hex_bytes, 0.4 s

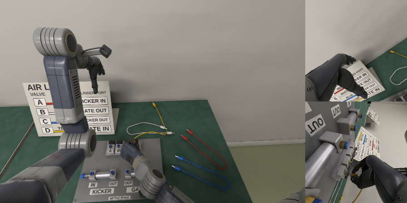R -90 617 292, 12 52 85, -98 -5 17, 0, tips 17 35 124, 22 55 125, 7 45 62, -10 43 56, -22 42 51. L -218 352 438, 0 100 0, 5 0 -100, 96, tips 15 12 123, 21 -106 124, 4 -106 125, -13 -107 122, -28 -104 102. Base. Camera 696, 0 74 68, 100 0 0

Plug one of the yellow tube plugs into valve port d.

81C800810800800800FFF8127FD80A7F781F8168008008008008008008008008008028047FE800800800000800800800800800800800800800800800800800800800800800800
